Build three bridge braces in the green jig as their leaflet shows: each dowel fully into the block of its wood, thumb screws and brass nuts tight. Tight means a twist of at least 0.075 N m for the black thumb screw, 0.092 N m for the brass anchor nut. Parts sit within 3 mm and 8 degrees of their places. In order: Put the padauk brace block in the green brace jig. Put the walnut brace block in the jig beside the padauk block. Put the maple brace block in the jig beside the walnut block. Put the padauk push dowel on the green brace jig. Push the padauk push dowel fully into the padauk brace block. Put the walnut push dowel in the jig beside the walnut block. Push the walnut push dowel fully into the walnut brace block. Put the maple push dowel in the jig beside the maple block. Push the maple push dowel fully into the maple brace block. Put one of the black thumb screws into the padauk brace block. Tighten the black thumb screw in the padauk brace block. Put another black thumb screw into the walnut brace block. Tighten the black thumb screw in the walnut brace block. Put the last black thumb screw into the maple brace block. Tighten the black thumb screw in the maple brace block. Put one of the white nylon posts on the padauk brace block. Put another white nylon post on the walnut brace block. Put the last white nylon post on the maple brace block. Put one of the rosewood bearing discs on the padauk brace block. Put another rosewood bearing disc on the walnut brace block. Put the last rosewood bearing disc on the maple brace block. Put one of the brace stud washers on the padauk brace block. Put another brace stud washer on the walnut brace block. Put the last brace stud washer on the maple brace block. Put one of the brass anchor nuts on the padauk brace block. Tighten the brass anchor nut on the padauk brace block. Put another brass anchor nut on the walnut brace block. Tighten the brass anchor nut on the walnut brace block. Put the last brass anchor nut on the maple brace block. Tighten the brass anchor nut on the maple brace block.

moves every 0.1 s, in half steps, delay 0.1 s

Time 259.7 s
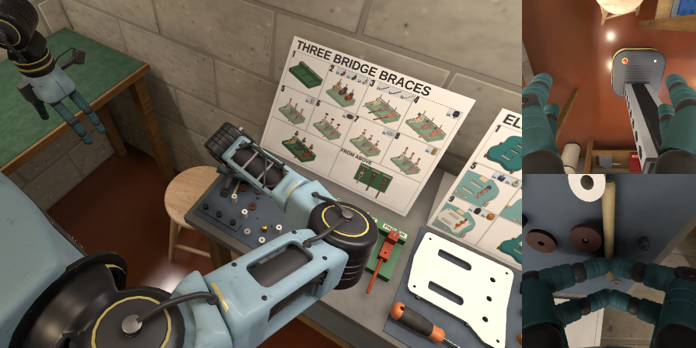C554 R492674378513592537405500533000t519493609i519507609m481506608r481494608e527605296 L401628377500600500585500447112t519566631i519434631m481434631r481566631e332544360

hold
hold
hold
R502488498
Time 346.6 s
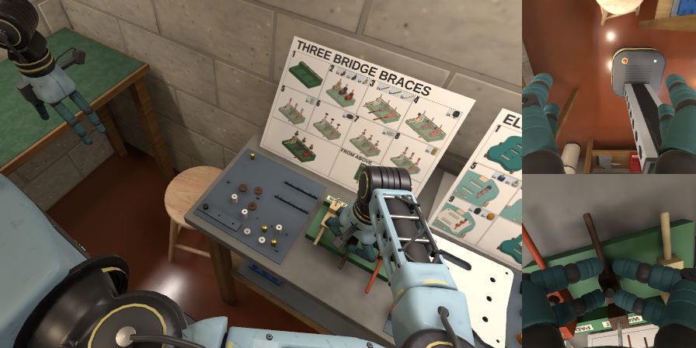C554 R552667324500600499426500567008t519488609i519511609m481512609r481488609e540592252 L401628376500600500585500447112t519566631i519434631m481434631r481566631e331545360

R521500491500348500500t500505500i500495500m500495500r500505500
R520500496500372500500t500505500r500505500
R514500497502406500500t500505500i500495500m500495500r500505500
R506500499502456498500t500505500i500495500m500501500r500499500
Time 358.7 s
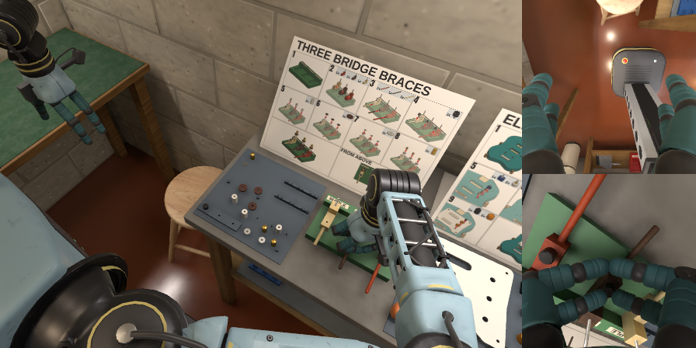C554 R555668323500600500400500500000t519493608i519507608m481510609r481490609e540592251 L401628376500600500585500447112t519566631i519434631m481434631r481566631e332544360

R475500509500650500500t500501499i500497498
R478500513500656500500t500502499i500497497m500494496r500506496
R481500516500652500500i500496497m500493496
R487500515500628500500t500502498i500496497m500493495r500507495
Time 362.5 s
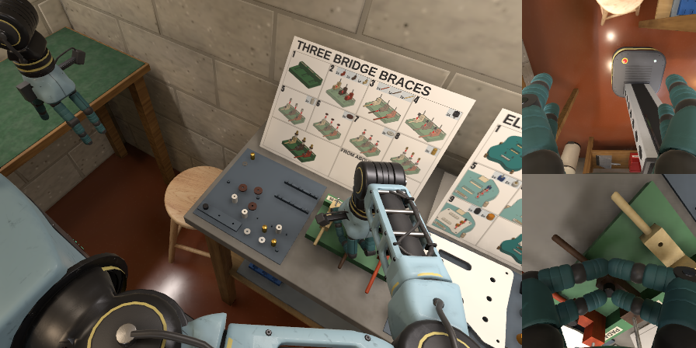C554 R550668327500600499481501598000t519494607i519506607m481510609r481490609e540593254 L401628376500600500585500447112t519566631i519434631m481434631r481566631e332545360

R501500494500478500500t500498500i500501500m500497497r500503497
R502500491500452500500t500495501i500505501m500501499r500499499
R503500487500426500500t500495502i500507502m500502500r500497500e500490492
R505500487500408500500m500503500
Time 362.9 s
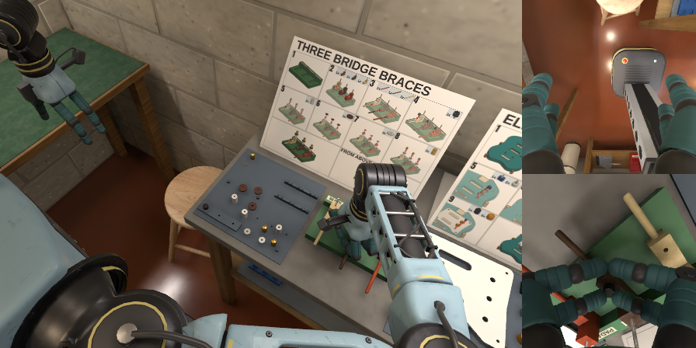C554 R551668326500600499465501594002t519490608i519508608m481510608r481490608e540593254 L401628376500600500585500447112t519566631i519434631m481434631r481566631e332545360

R507498486500400500500t500498501m500503501
R509498486500398500500m500501500
R512498487500402500500t500505500i500495500m500495500r500505500
R510498492500418500500i500495500m500495500r500505500
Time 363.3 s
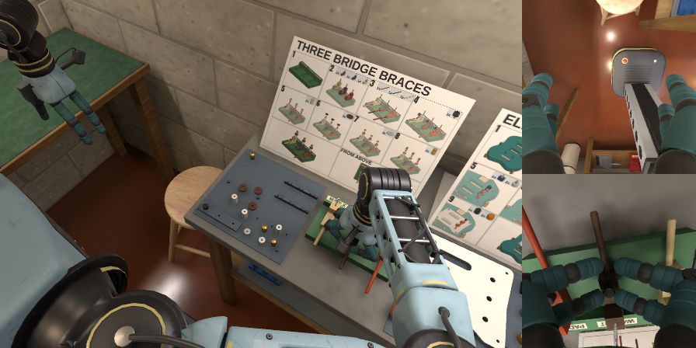C554 R552668324500600500421500561008t519488609i519512609m481513609r481488609e540591252 L401628376500600500585500447112t519566631i519434631m481434631r481566631e332545360

R507498494500440500500t500505500i500495500m500495500r500505500
R502500498500472500500t500505500i500495500m500501500r500499500
R498500498500502500500t500501499i500498499m500497498r500503498
R496502501500522500500t500501497i500497497m500495496r500505496
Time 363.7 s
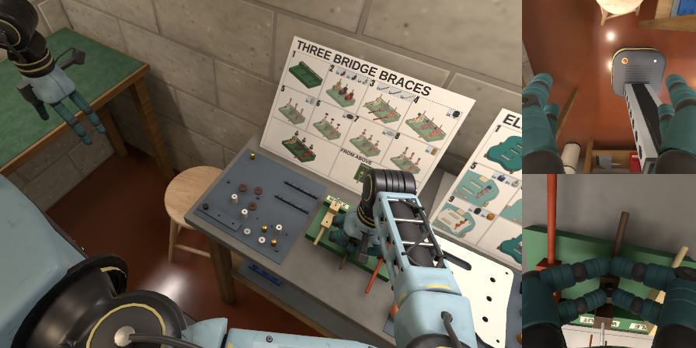C554 R554668323500600500406500534000t519494610i519507609m481510609r481490610e540591251 L401628376500600500585500447112t519566631i519434631m481434631r481566631e332545360

R494500501500532500500t500501497r500505497
R494500501500534500500
R492500502500534500500t500502499r500506496
R494500501500534500500i500497498m500494496
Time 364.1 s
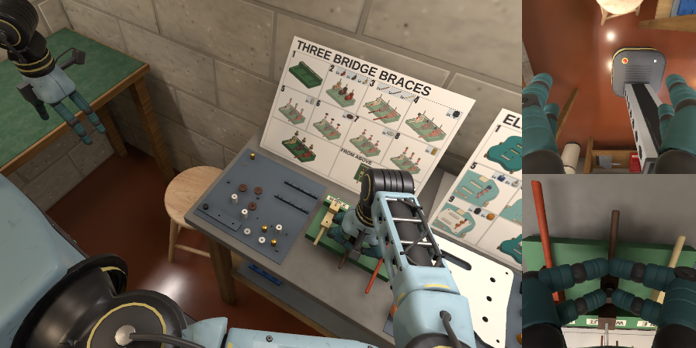C554 R553668324500600500413500549000t519494608i519506608m481510609r481490609e540592251 L401628376500600500585500447112t519566631i519434631m481434631r481566631e332545360

R494500501500536500500t500503498i500496497m500493495r500507495
R494500501500536500500r500508495
R495500503500536500500i500495496m500492494r500508494
R495500503500534500500t500503498m500491494r500509494
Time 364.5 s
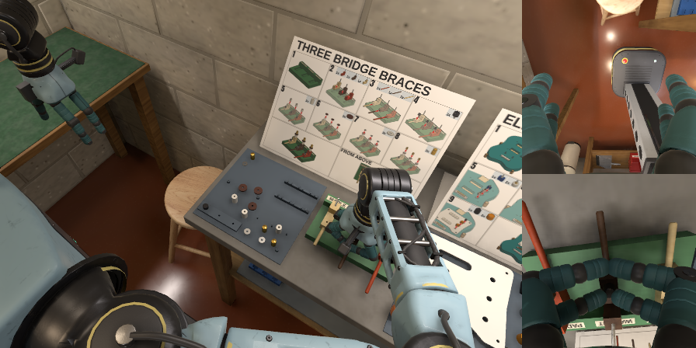C554 R552668324500600500425500566000t519494608i519506607m481510609r481490609e540592251 L401628376500600500585500447112t519566631i519434631m481434631r481566631e332545360

R495500503500534500500t500504497i500494496m500491493r500509493
R497500503500534500500i500494496m500490493r500510493e501494506
R497500503500534500500t500504497i500493495m500490492r500511492
R497500503500534500500t500505497m500489492
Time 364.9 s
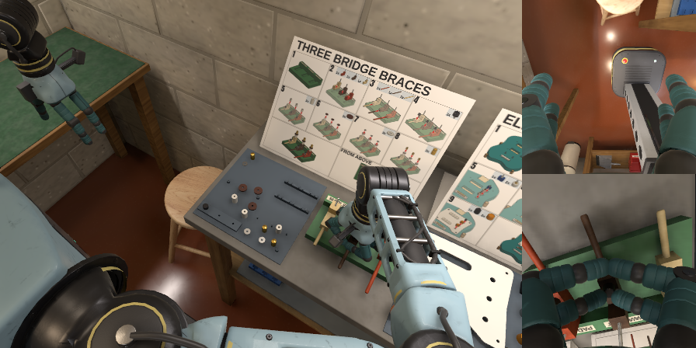C554 R551668325500600500439500579000t519494607i519506607m481510609r481490609e540592252 L401628376500600500585500447112t519566631i519434631m481434631r481566631e332545360

R497500503500536502500t500505496i500493494m500488491r500512491
R497500503500536502500i500492494
R497500503500536500500t500505496i500492493m500487490r500513490
R497500503500534500500t500506496i500491493
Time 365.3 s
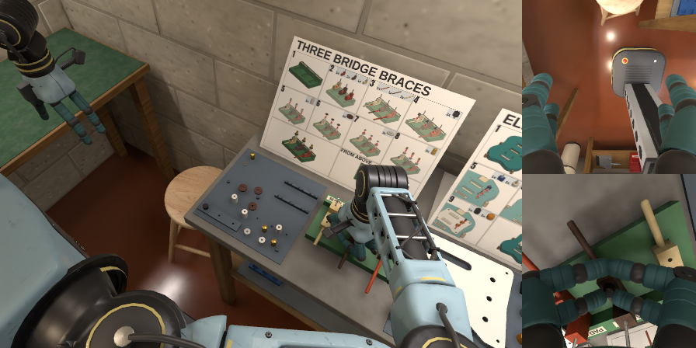C554 R551668326500600500455500590000t519495607i519505607m481510609r481490609e540592253 L401628376500600500585500447112t519566631i519434631m481434631r481566631e332545360

R497500505500534500500t500506495i500491492m500486489r500514489
R497500505500534500500i500490492m500486488r500514488
R499500504500534500500t500506495m500485488r500515488
R498500502500524500500t500507494i500489491m500485487r500515487
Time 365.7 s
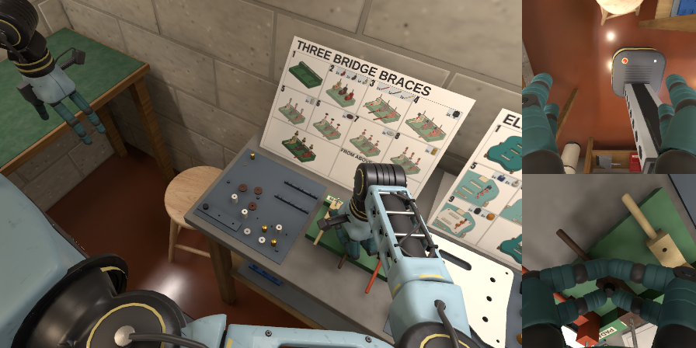C554 R551668327500600500473500596000t519495607i519505607m481510609r481490609e540592254 L401628376500600500585500447112t519566631i519434631m481434631r481566631e332545360

Rm500484487r500516487
Ri500489490m500484486r500516486
Rt500508494i500488490m500483486r500517486
Ri500488489m500483485r500517485
Rt500508493i500487489m500482484r500518484
Rt500507494i500489490m500484486r500516486
Rt500500498i500497496m500492492r500508492
Rt500492501i500507501m500502498r500498498
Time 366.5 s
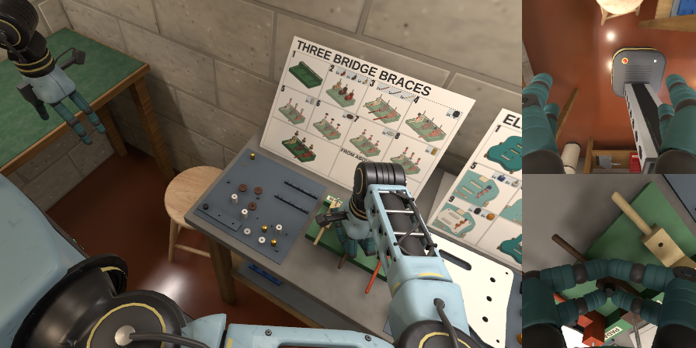C554 R550668327500600500481500598000t519495607i519505606m481510609r481490609e540592254 L401628376500600500585500447112t519566631i519434631m481434631r481566631e332545360

Rt500489503i500511503m500506500r500494500
Rm500507501r500493501
hold
Rt500499500m500502501r500498501
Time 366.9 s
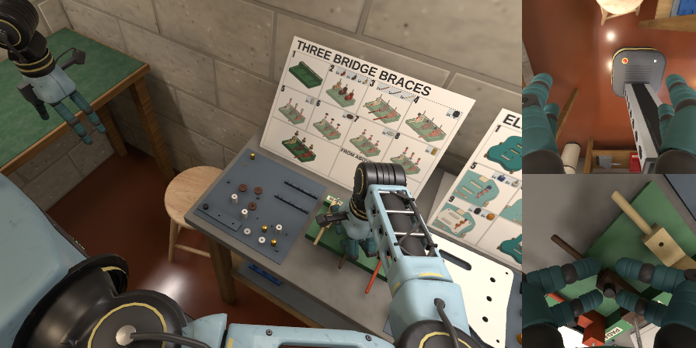C554 R551668327500600500481500598014t519485609i519514609m481515609r481485609e540592254 L401628376500600500585500447112t519566631i519434631m481434631r481566631e332545360

hold
R498494498
R498484498
R490468500500498500500
R474448504500494500500
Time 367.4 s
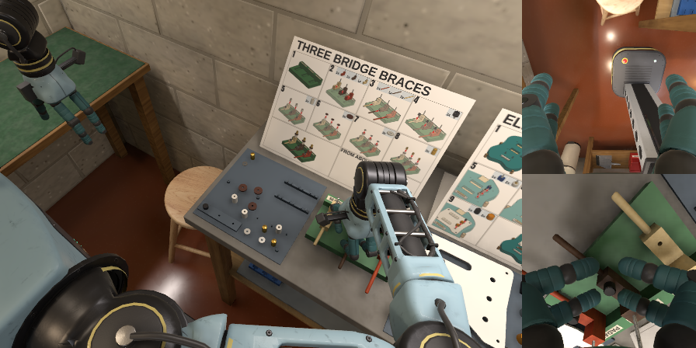C554 R550666327500600500481500598015t519484609i519516609m481516609r481484609e540592254 L401628376500600500585500447112t519566631i519434631m481434631r481566631e331545360

R445440512500486500500
R412440519500476500500
R381454526500466500500
R359466530500460500500e503492540
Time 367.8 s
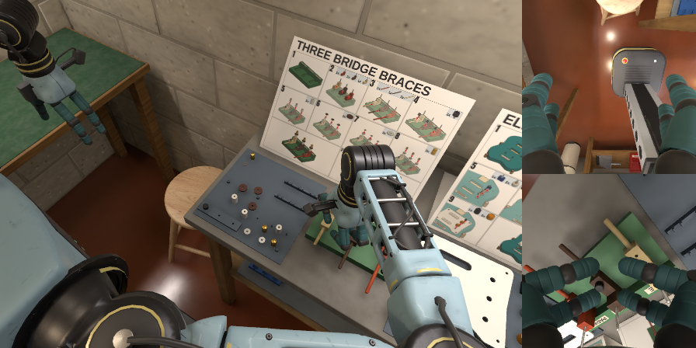C554 R541657329500600500473500596016t519484609i519516609m481516609r481484609e540590253 L401628376500600500585500447112t519566631i519434631m481434631r481566631e332545360

R349480533498458502500e502494557
R345492531498458502500e499498572
R343500532498456502500
R343508532500456502500
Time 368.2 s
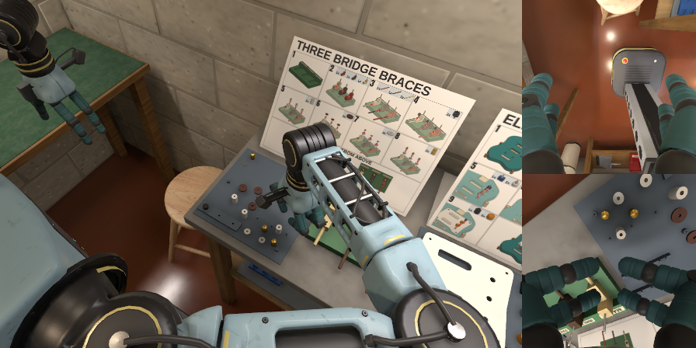C554 R517654335500600499451501587016t519484609i519516609m481516609r481484609e540589261 L401628376500600500585500447112t519566631i519434631m481434631r481566631e332545360

R344512534500456502500
R344520534500456502500
R346526533500456502500e458520620
R351532532500458502500
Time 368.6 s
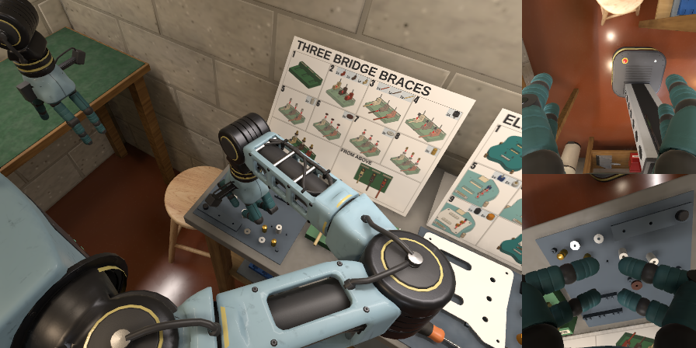C554 R492657341501600499431501572016t519484609i519516609m481516609r481484609e538592278 L401628376500600500585500447112t519566631i519434631m481434631r481566631e332545360

R365540529500462502500
R388546522502468502500
R419546515502476502500
R453542508
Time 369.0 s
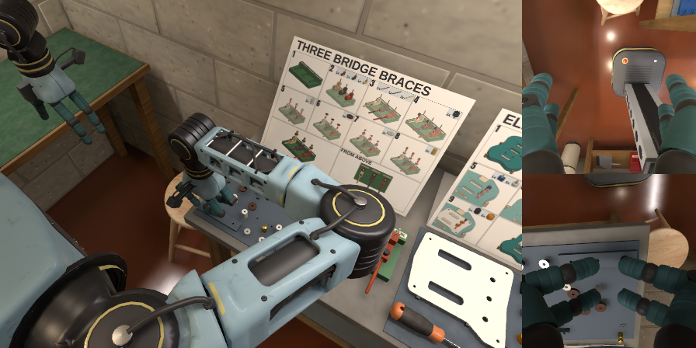C554 R471663346501600499418501557016t519484609i519516609m481516609r481484609e529596296 L401628377500600500585500447112t519566631i519434631m481434631r481566631e332545360

R478532503
hold
hold
hold
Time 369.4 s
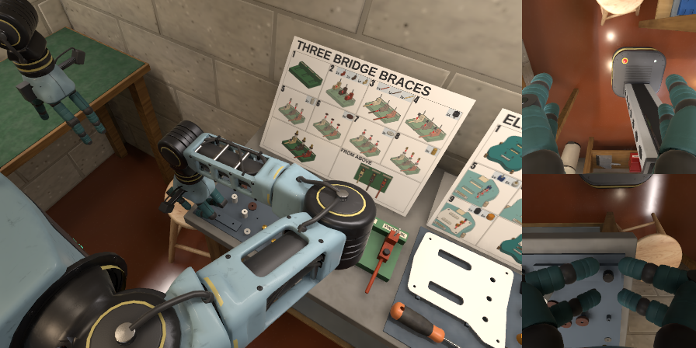C554 R467668347500600499415501553016t519484609i519516609m481516609r481484609e525599300 L401628376500600500585500447112t519566631i519434631m481434631r481566631e332545360

hold
hold
R502508498
R501518496
R501528496
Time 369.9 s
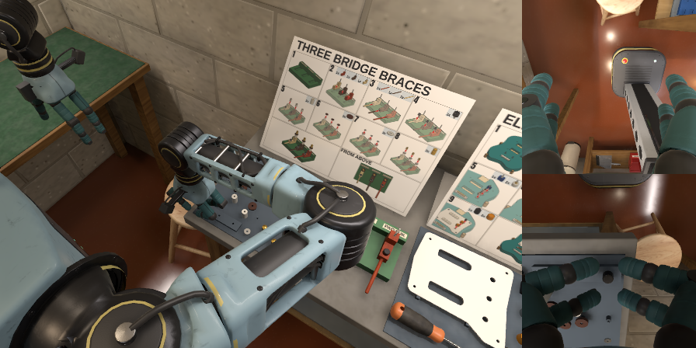C554 R467669347500600500415500553016t519484609i519516609m481516609r481484609e525600300 L401628376500600500585500447112t519566631i519434631m481434631r481566631e332545360

R501530496
R500526498
R500518498
R500510498
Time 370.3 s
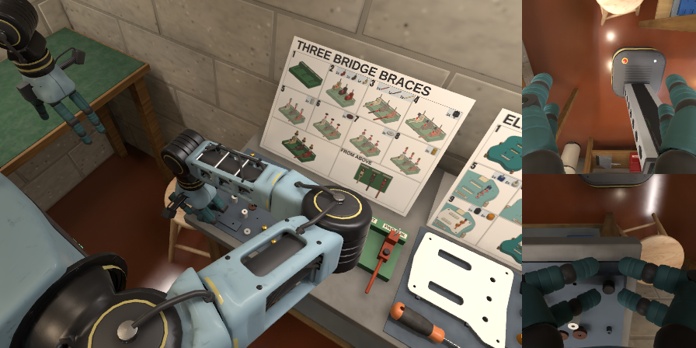C554 R467674347500600499415500553016t519484609i519516609m481516609r481484609e525602300 L401628376500600500585500447112t519566631i519434631m481434631r481566631e332545360

hold
hold
Rt500505500i500495500m500495500r500505500
hold
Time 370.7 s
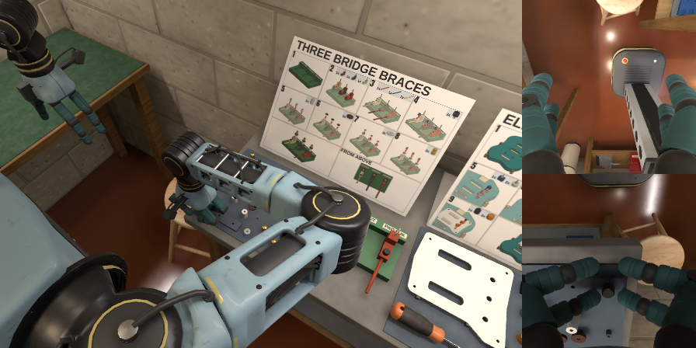C554 R467675347500600500415500553015t519484609i519516609m481516609r481484609e525602300 L401628376500600500585500447112t519566631i519434631m481434631r481566631e332545360

Rt500505500i500495500m500495500r500505500
Rt500505500i500495500m500495500r500505500
Rt500505500i500495500m500495500r500501500
Rt500505500i500495500m500500499
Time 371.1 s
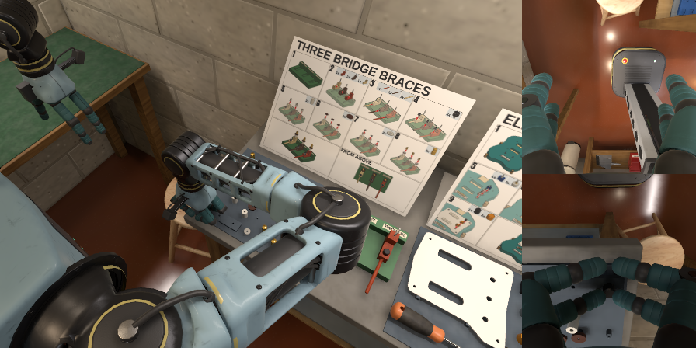C554 R467674347500600500415500553002t519491609i519510609m481511610r481489610e525602300 L401628376500600500585500447112t519566631i519434631m481434631r481566631e332545360

Rt500501500i500499500m500498499r500502499
Rt500500499i500498498m500496497r500505497
Rt500501498i500497497m500495497r500506496
Rm500495497
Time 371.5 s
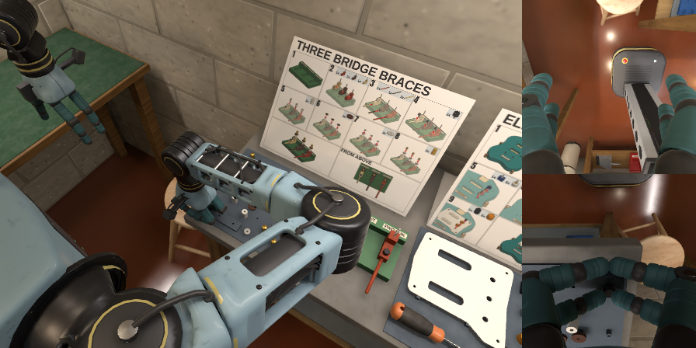C554 R467674347500600500415500553000t519493609i519507609m481510609r481490609e525602300 L401628376500600500585500447112t519566631i519434631m481434631r481566631e332545360

hold
Ri500497498m500495497r500506497
Rt500502498i500497497m500494496r500506496
Ri500496497m500493496r500507496
Rt500503498i500496497m500493495r500508495
Rm500492494
Rt500503498i500495496r500509494
R502498498
R502494498502500502500
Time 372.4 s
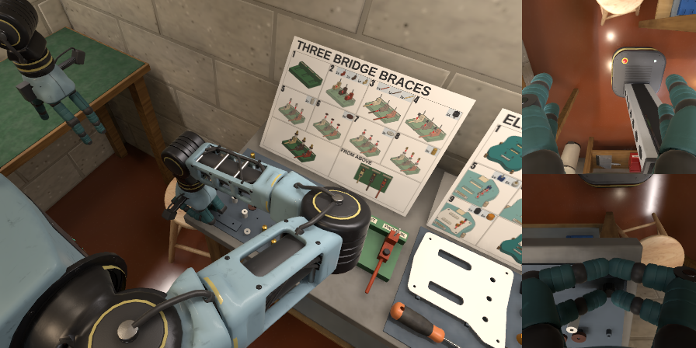C554 R467674347500600500415500553000t519494607i519506607m481510609r481490609e525602300 L401628376500600500585500447112t519566631i519434631m481434631r481566631e332545360

R503482497
R507468496502498502500
R533454491500490500500
R572446484500478500500e541456452
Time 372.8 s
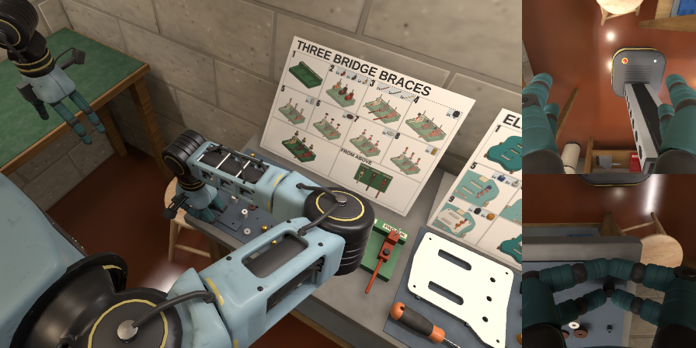C554 R467672347500600501415499553000t519494607i519506607m481510609r481490609e526601299 L401628377500600500585500447112t519566631i519434631m481434631r481566631e332545360

R611446476500466500500
R639452470500456500500
R655462469500452500500
R661470467498448498500
